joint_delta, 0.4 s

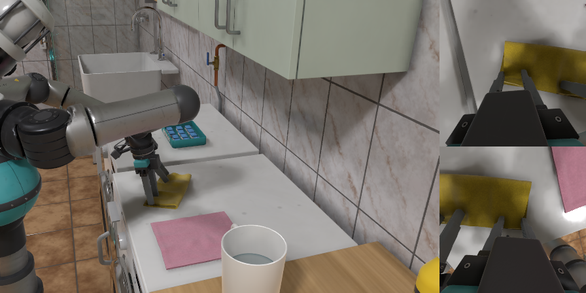R joints 99 36 -125 106 83 -67 145, 394 -162 869, 6 -15 -99, -96 -27 -1, 37. L joints 87 4 -118 65 101 -30 -1, 525 -123 870, 28 -47 -84, -86 -51 0, 37. Torso joints 261. Camera -545 -799 1542, 83 37 -41, 42 -91 3

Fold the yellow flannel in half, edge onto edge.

R508505499513503491504497 L540513497522536484489510 T502
